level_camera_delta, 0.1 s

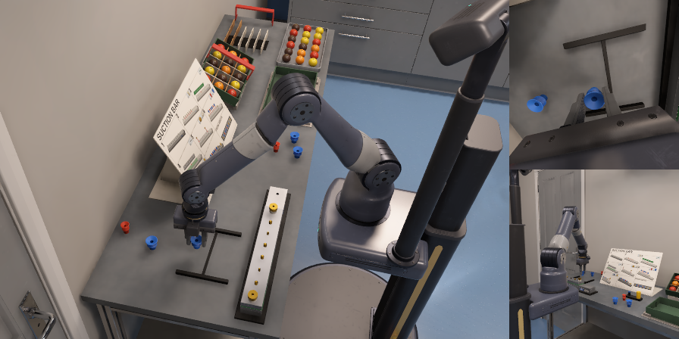R -110 1153 865, -1 100 0, 99 1 -11, 32. Base. Camera 1213, 3 71 71, 100 -5 0

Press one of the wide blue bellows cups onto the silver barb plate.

R535477473501488500492 B500500500
